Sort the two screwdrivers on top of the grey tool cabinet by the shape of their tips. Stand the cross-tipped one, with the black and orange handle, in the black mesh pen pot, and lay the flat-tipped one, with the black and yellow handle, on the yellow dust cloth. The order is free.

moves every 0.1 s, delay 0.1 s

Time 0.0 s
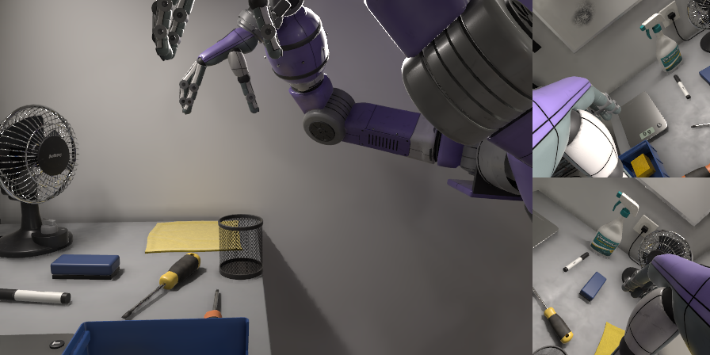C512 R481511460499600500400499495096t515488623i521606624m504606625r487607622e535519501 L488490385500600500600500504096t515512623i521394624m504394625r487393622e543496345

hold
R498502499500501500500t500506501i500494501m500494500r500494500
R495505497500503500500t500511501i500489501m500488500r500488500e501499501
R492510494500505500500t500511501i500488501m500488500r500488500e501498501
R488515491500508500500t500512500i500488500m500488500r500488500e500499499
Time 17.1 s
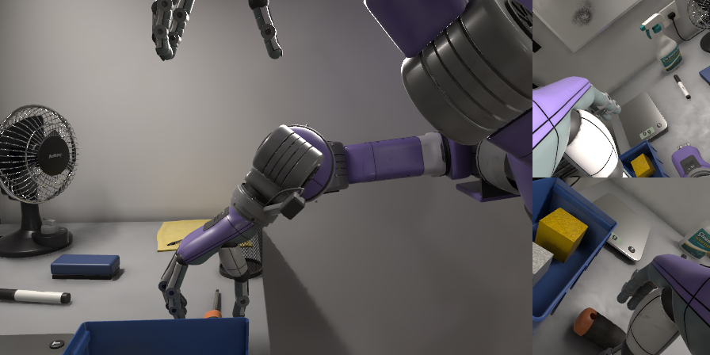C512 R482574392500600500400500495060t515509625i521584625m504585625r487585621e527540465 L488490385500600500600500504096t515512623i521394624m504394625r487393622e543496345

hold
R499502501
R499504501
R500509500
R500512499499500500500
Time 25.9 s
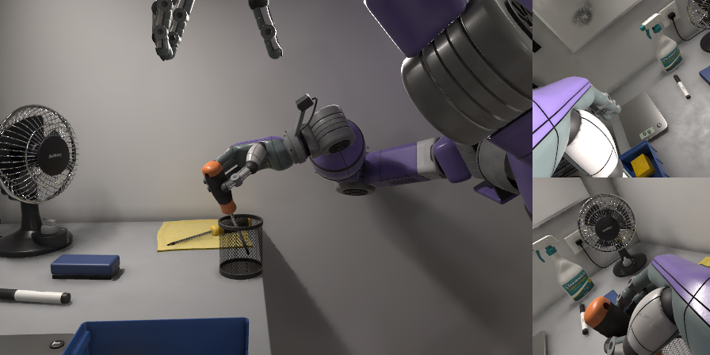C512 R481544449438550439430500571027t514523624i522565625m504566626r487565621e555555522 L488490385500600500600500504096t515512623i521394624m504394625r487393622e543496345

R500504500
hold
hold
R500500500501500499500
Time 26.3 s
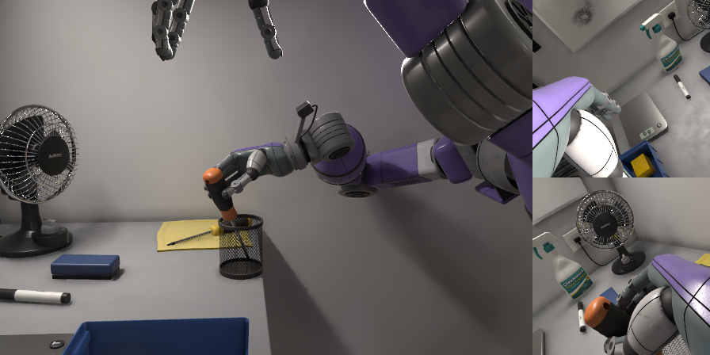C512 R481545449438549439430500571027t514523624i522565625m504566626r487565621e555555522 L488490385500600500600500504096t515512623i521394624m504394625r487393622e543496345

hold
R500501500
R500502500
Rt502522495
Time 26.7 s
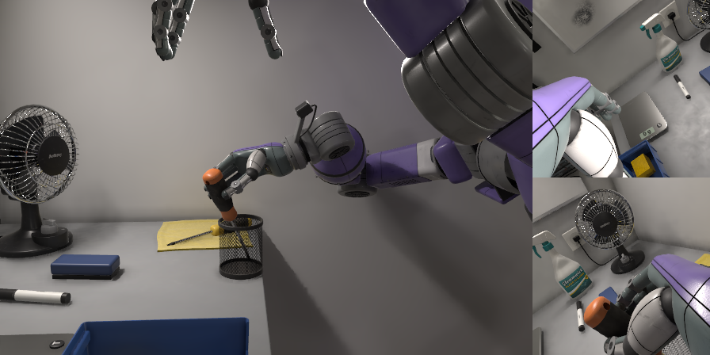C512 R481546449438550439430500571027t514523624i522565625m504566626r487565621e555555522 L488490385500600500600500504096t515512623i521394624m504394625r487393622e543496345

R499501500
R499502499501500499500
R500502499
R501502499
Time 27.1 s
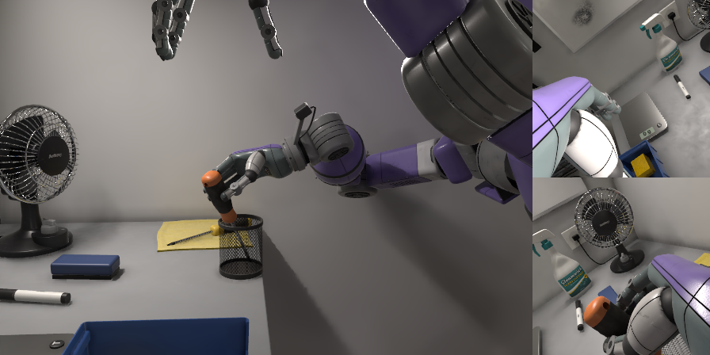C512 R480547448439552440430500571027t515524625i522565625m504566626r487564621e555556521 L488490385500600500600500504096t515512623i521394624m504394625r487393622e543496345

R501502499
R500503499501500499500
hold
R500502500
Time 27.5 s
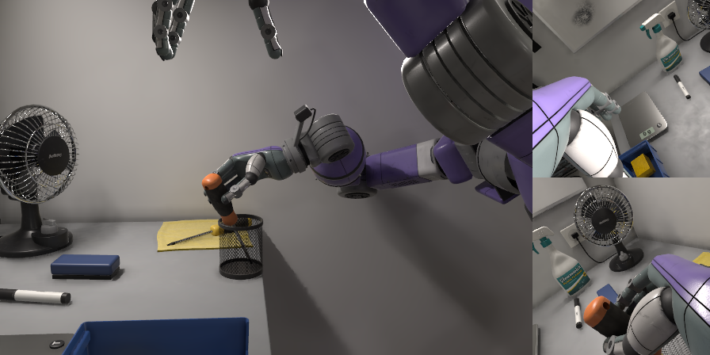C512 R480548448439553440430500571027t515524625i522565625m504566626r487564621e555556521 L488490385500600500600500504096t515512623i521394624m504394625r487393622e543496345

R500502500
R500502500
R500502499501500499500
R500502499
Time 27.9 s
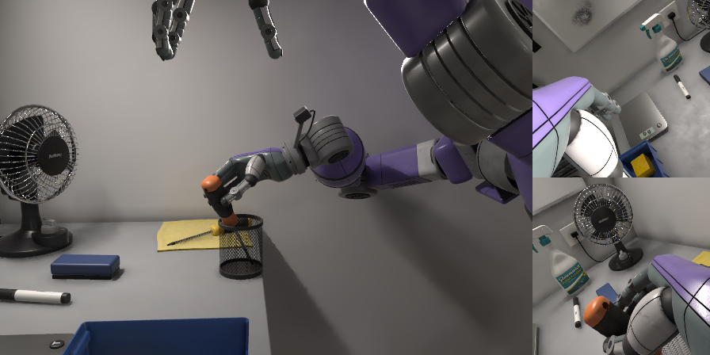C512 R480549448440553441430500571027t515524625i522565625m504566626r487564621e555556521 L488490385500600500600500504096t515512623i521394624m504394625r487393622e543496345

R500502500
R500502500
R500502500501500499500
R500500500500500500500
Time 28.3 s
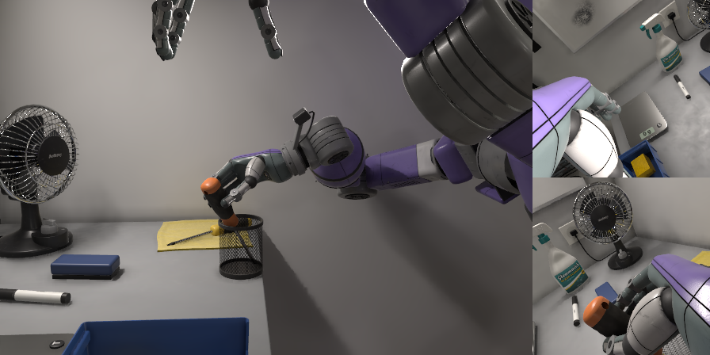C512 R480549448440554441430500571027t516524625i522565625m504566625r487564621e554556521 L488490385500600500600500504096t515512623i521394624m504394625r487393622e543496345

R500499500500500500500
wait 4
Rt500519495i499490497m500496498r501497499
Rt500508498i500496499m500498499r500499500
Rt500499500i500501500m500501500r500501500
Rt500499500
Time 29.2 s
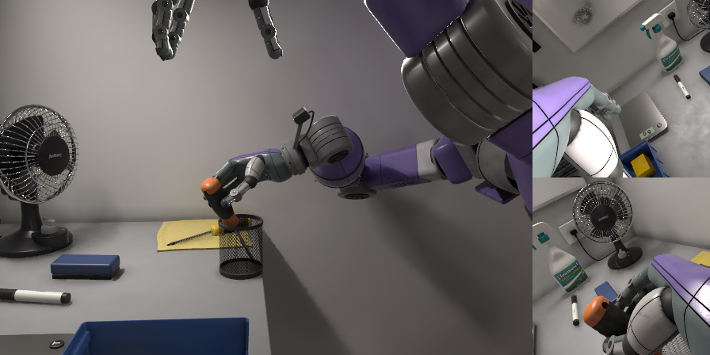C512 R480549448440554441430500571030t516522625i522567626m504566625r487565621e554556521 L488490385500600500600500504096t515512623i521394624m504394625r487393622e543496345

Rt500499500i500502500m500502500r500502500
Rt500499500i500502500m500503500r500503500
Rt500496500i500505500m500505500r500505500
Rt500492500i500510500m500510500r500511500
Rt500489499i500514500m500514500r500512501
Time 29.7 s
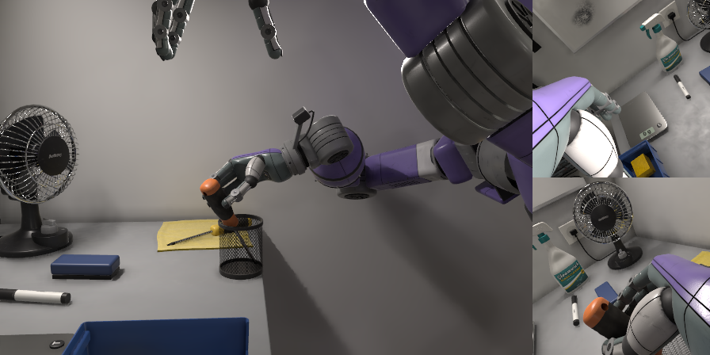C512 R480549448440554441430500571036t515519625i522570626m504571625r487569621e554556521 L488490385500600500600500504096t515512623i521394624m504394625r487393622e543496345

Rt500490500i500513500m500513500r500513500
Rt500494500r500510500
Ri499504500
hold
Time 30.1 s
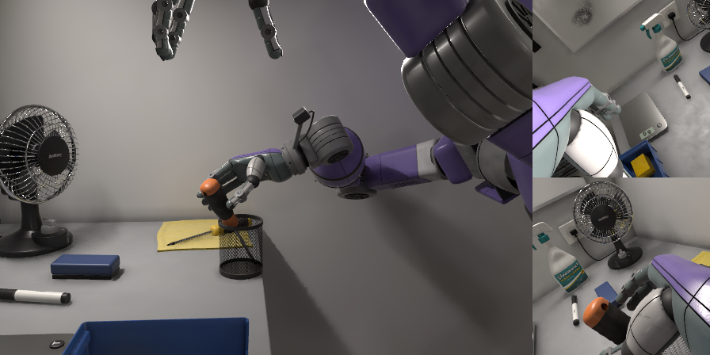C512 R480549448440554441430500571061t515508625i522585626m504585625r487584622e554556521 L488490385500600500600500504096t515512623i521394624m504394625r487393622e543496345

hold
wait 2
R501497501t500495500i500505500m500505500r500506500
R502493502t500489500i500511500m500511500r500511500
R502487503t500485500i500515500m500516500r500515500
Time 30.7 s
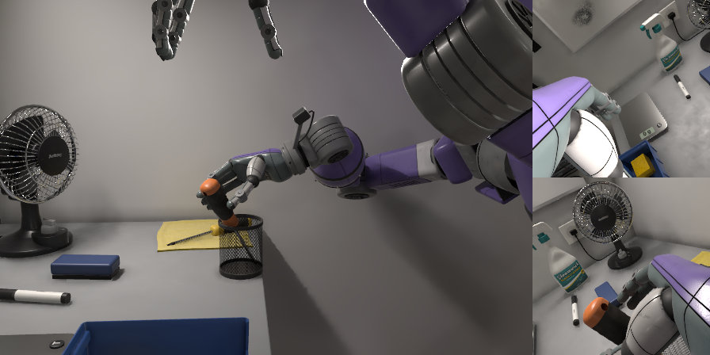C512 R481548448440554441430500571067t515506625i521588626m504588625r487589622e554556521 L488490385500600500600500504096t515512623i521394624m504394625r487393622e543496345

R503482504501500499500t500484498i500515499m500517500r500513500
R504477504i500509498
R505472504501500499500r500506500
R505470504502500498500
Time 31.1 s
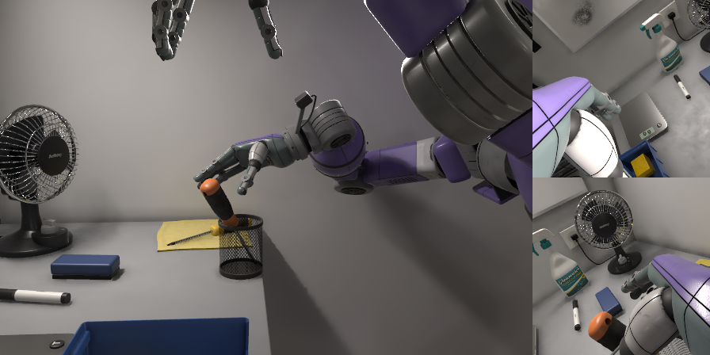C512 R482540450441555442430500571096t515489623i521603625m504606626r487604622e552551521 L488490385500600500600500504096t515512623i521394624m504394625r487393622e543496345

R504469504502500498500e490479497
R503469503502500498500
R503468502503500498500
R503469501503500497500
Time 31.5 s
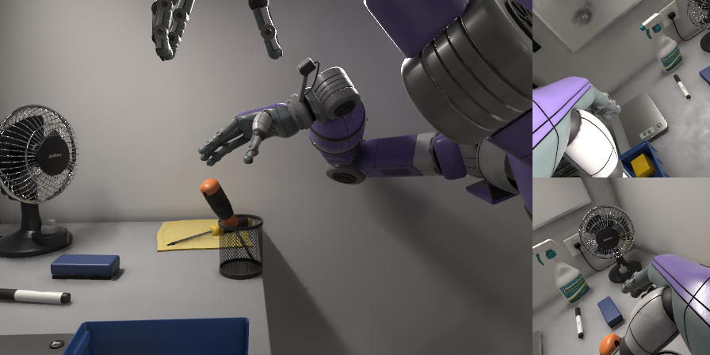C512 R484527451442559443430500571096t515488623i521603625m504607626r487607622e547543518 L488490385500600500600500504096t515512623i521394624m504394625r487393622e543496345

R502470502503500497500
R501474502502500498500
R500479501502500498500e496480498
R500485500e500481502
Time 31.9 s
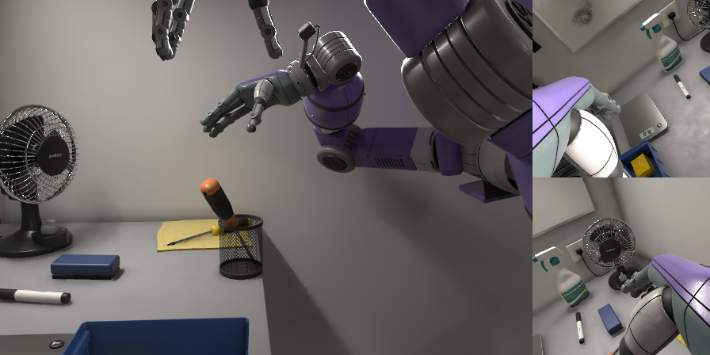C512 R485515452444563446430500571096t515488623i521603625m504607626r487607622e543534515 L488490385500600500600500504096t515512623i521394624m504394625r487393622e543496345

R500490500e502484503
R500496500e501493501
hold
hold
